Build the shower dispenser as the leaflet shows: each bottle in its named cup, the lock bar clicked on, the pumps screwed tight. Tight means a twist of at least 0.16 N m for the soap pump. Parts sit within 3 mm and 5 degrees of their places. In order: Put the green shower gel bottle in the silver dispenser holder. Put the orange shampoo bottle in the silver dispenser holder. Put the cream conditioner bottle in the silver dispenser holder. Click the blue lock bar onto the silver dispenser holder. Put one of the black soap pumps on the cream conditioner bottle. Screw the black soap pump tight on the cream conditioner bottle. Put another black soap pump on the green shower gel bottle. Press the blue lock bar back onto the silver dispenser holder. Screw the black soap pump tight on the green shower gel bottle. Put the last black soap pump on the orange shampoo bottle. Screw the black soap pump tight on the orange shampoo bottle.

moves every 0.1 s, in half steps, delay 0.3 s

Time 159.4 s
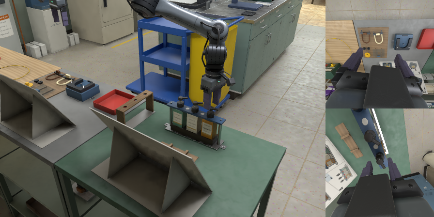C532 R551646499502600500571499571046e488555530 L362610646502600499567498426094e293520650

R500484498
hold
hold
hold
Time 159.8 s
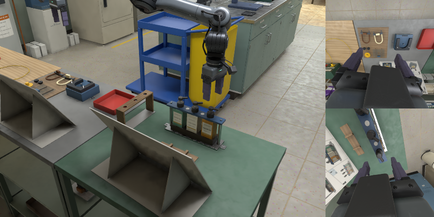C532 R551637499502600499571499571078e488553532 L362610646502600499567498426094e293520650

R500500500
hold
hold
hold
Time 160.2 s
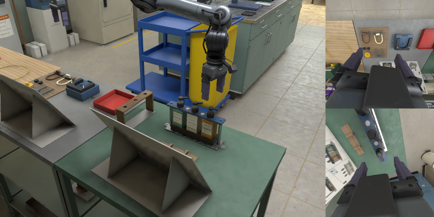C532 R551637499502600499571499571080e489553532 L362610646502600499567498426094e293520650

hold
hold
hold
hold
